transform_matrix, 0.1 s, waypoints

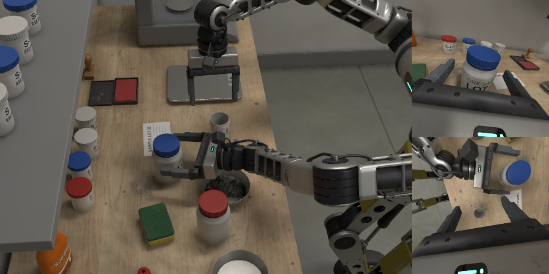R 558 -76 1103, -1 19 -98, 100 6 0, 91. L 664 -16 979, 95 -27 -14, -27 -96 0, 110. Camera 629 915 1959, -4 -71 -71, -100 6 -1
right matrix: -0.064 0.998 -0.009 0.558 0.980 0.064 0.190 -0.076 0.190 0.003 -0.982 1.103; gripper: 0.091
left matrix: 0.136 -0.269 0.953 0.664 -0.041 -0.963 -0.266 -0.016 0.990 -0.003 -0.142 0.979; gripper: 0.110

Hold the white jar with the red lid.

right matrix: -0.067 0.998 -0.015 0.556 0.979 0.069 0.192 -0.072 0.192 -0.002 -0.981 1.103
left matrix: 0.139 -0.277 0.951 0.573 -0.037 -0.961 -0.274 0.020 0.990 0.003 -0.144 0.986
